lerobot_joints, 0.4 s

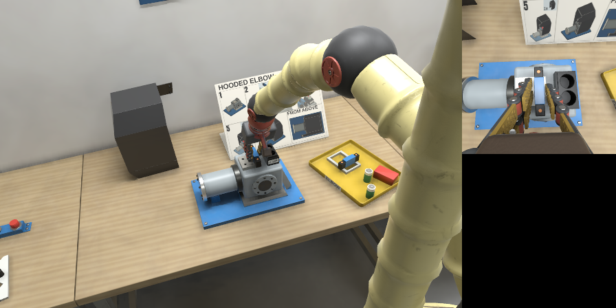R joints -30 33 33 69 -13 21 21, 727 384 181, 41 15 -90, 35 -94 1, 24. Torso joints 379. Base. Camera -212 300 969, 76 13 -64, 10 -99 -9
{"j1.pos": -30.4, "j2.pos": 32.9, "j3.pos": 32.5, "j4.pos": 68.6, "j5.pos": -13.1, "j6.pos": 20.6, "j7.pos": 20.8, "grip.pos": 19, "t1.pos": 378.5, "forward.pos": 0.0, "left.pos": 0.0, "turn_left.pos": 0.0}

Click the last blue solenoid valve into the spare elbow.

{"j1.pos": -29.3, "j2.pos": 30.5, "j3.pos": 31.0, "j4.pos": 69.7, "j5.pos": -10.4, "j6.pos": 23.8, "j7.pos": 18.1, "grip.pos": 19, "t1.pos": 378.6, "forward.pos": 0.2, "left.pos": 0.0, "turn_left.pos": 0.0}
